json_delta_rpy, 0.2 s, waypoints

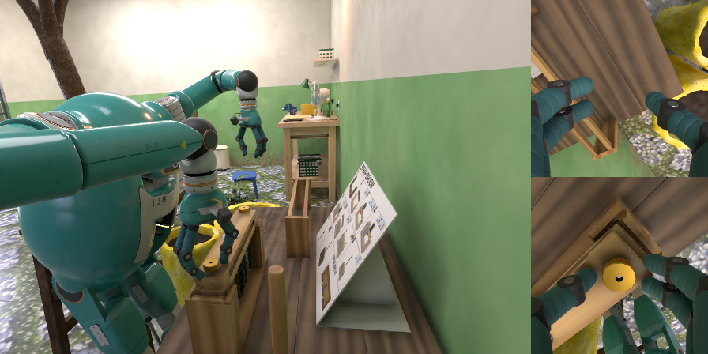R 365 -246 194, 0 0 -100, -61 -79 0, 40, tips 0 -29 146, 12 29 147, -12 28 147. L 315 297 292, 0 -1 -100, -86 51 0, 46, tips 0 32 145, 12 -31 146, -12 -31 146. Base. Camera 589 -726 504, -21 94 -28, 98 20 -6

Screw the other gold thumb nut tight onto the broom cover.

{"right": {"position": {"x": 0.1, "y": -0.2, "z": 0.1}, "rotation": {"roll": 0.3, "pitch": -0.3, "yaw": 0.0}, "thumb": {"thumb_x": 0.0, "thumb_y": -0.6, "thumb_z": 0.0}, "index": {"index_x": 0.0, "index_y": -0.4, "index_z": -0.1}, "middle": {"middle_x": 0.0, "middle_y": 0.5, "middle_z": -0.1}}, "left": {"position": {"x": -0.1, "y": 0.0, "z": 0.5}, "rotation": {"roll": 0.0, "pitch": -0.1, "yaw": 0.0}, "thumb": {"thumb_x": 0.0, "thumb_y": 0.1, "thumb_z": 0.0}, "index": {"index_x": 0.0, "index_y": -0.7, "index_z": 0.0}, "middle": {"middle_x": 0.0, "middle_y": -0.1, "middle_z": -0.1}}}
